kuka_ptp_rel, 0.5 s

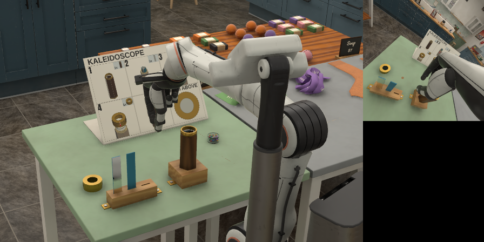R joints 11 -20 114 -24 55 1, 528 -97 233, 5 -2 -100, 92 -38 5, 10, tips 22 44 177, 22 88 178, 9 62 106, -14 58 94, -30 55 85. Torso joints 399. Camera -621 920 1043, 63 -62 -47, -69 -72 2

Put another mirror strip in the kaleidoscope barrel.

PTP_REL {A1 -10.17, A2 -0.01, A3 0.93, A4 -8.90, A5 1.80, A6 13.05}
GRIP(10.3)
